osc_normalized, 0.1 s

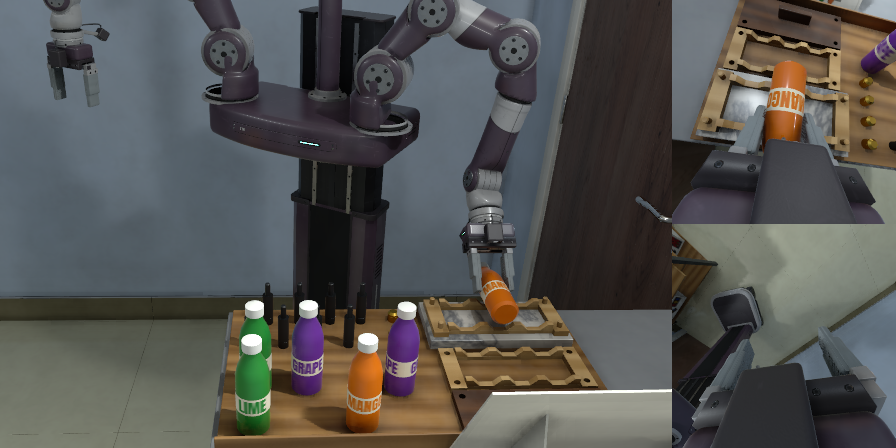R 213 -512 317, 0 0 -100, 0 -100 0, 94. L 153 486 89, 61 37 -70, 52 -85 0, 52. Base. Camera 1273 692 752, -80 -40 -44, -46 89 4

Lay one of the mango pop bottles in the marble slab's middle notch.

[0.000, 0.002, 0.001, 0.000, 0.000, 0.000, -1.00, 0.001, 0.001, -0.021, 0.000, 0.000, 0.000, 0.11, 0.000, 0.000, 0.000]
